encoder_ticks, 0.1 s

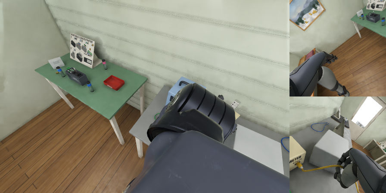R joints 17 8 121 101 -57 -69 67, -157 -572 180, -18 -12 -98, -98 10 17, 0, tips 17 41 107, 19 51 108, 7 45 63, -11 43 56, -22 42 51. L joints 71 52 -36 134 70 -114 62, 430 218 575, 0 0 -100, -100 0 0, 96, tips 15 12 123, 21 -106 124, 4 -106 125, -13 -107 122, -28 -104 102. Torso joints 939. Base. Head -58 50. Camera 91 -66 846, 34 -55 -77, -85 -53 0
2245,2142,3428,3196,1398,1260,2807,0,17,41,107,19,51,108,7,45,63,-11,43,56,-22,42,51,2857,2641,1635,3573,2839,756,2755,96,15,12,123,21,-106,124,4,-106,125,-13,-107,122,-28,-104,102,939,0,0,2048,1389,2616

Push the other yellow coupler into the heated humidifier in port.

2339,2205,3508,3197,1330,1364,2746,0,19,51,101,21,42,102,7,45,63,-10,43,56,-21,41,51,2857,2642,1635,3573,2840,757,2754,96,15,12,123,21,-106,124,4,-106,125,-13,-107,122,-28,-104,102,939,0,0,2048,1391,2616
